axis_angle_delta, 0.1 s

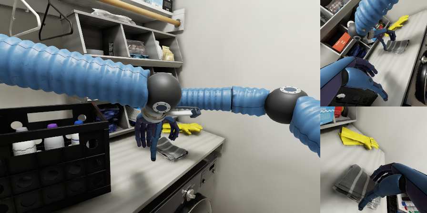R 774 156 79, -1 2 -100, 52 -85 -2, 71, tips 15 -1 142, 23 85 142, 6 85 142, -11 86 138. L 490 204 173, 8 3 -100, -93 -37 -9, 58, tips 15 -5 144, 23 -77 142, 6 -78 142, -11 -78 137. Camera 26 175 432, 97 1 -24, 2 -100 5

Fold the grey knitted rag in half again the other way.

right position: -1.5 -2.7 -0.3; rotation: -0.42 -0.14 -0.90 6.1; gripper: 7.2; thumb: 0.0 -0.1 -0.1; index: 0.0 0.0 0.0; middle: 0.0 0.0 0.0; ring: 0.0 0.0 0.0
left position: -0.1 0.1 0.0; gripper: 5.8; thumb: 0.0 0.0 -0.1; index: 0.0 0.0 0.0; ring: 0.0 0.0 0.0
